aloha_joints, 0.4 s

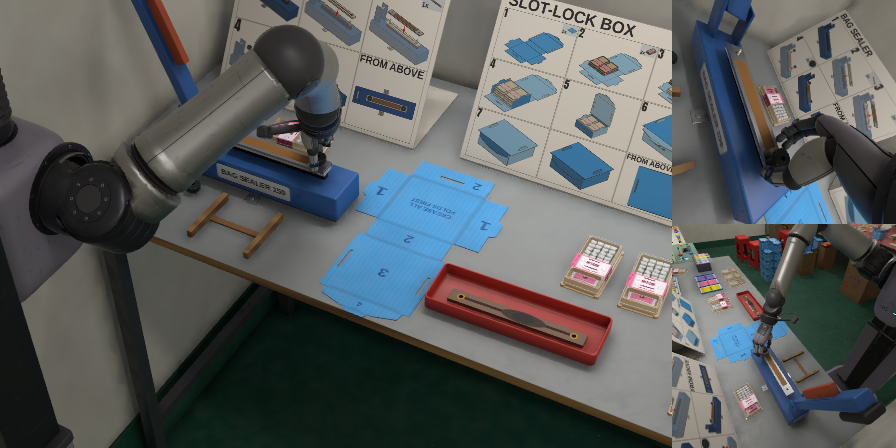R joints 130 31 14 101 -41 -5 -11, 541 -163 92, -2 0 -100, 87 49 -1, 35, tips 12 15 104, 20 63 105, 5 63 105, -8 34 55. Torso joints 771. Camera -685 -938 1239, 64 38 -67, 49 -87 -3
[2.267, 0.547, 0.253, 1.770, -0.716, -0.083, -0.191, 0.43, 0.012, 0.015, 0.104, 0.020, 0.063, 0.105, 0.005, 0.063, 0.105, -0.008, 0.034, 0.055, 0.771]

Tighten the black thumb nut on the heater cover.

[1.795, 0.816, 0.961, 1.314, -0.609, -0.937, -1.362, 0.43, 0.012, 0.016, 0.104, 0.020, 0.064, 0.106, 0.005, 0.063, 0.105, -0.008, 0.034, 0.055, 0.771]
